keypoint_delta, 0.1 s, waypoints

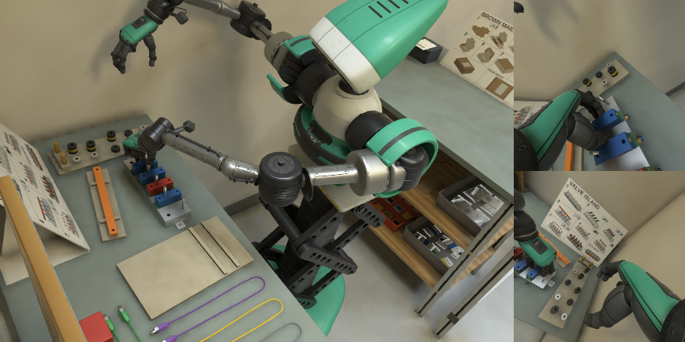R -234 679 1098, -1 100 -2, -81 -2 -59, 76, tips 15 2 124, 24 92 125, 6 92 125, -10 41 66, -21 39 59. L -183 893 926, -1 100 0, 60 0 -80, 30, tips 15 -24 124, 24 -70 125, 6 -69 125, -10 -41 58, -22 -40 53. Base. Camera 1801, 11 68 72, 99 -16 0

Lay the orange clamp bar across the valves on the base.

R491527473471500480529501522t500519500i500480500m500480500r500500499l500500499 L500459500502501496497501503t500500500i500500500m500500500r500500505l501501505 B500500500
